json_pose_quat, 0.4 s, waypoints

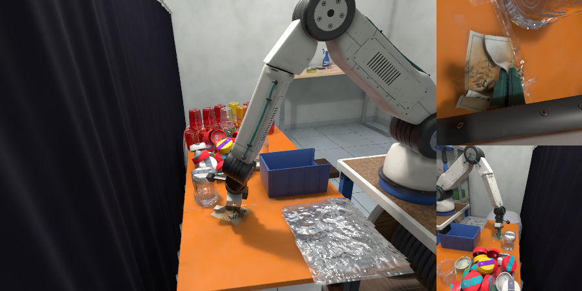R 773 -166 20, 11 -41 -91, -20 -90 38, 2. Camera 833 556 564, -4 -92 -39, -99 8 -8
{"arm": {"position": [0.773, -0.166, 0.020], "rotation": [0.202, 0.973, -0.089, 0.073], "gripper": 0.002}}

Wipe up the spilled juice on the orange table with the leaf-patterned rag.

{"arm": {"position": [0.800, -0.170, 0.020], "rotation": [0.213, 0.969, -0.095, 0.083]}}
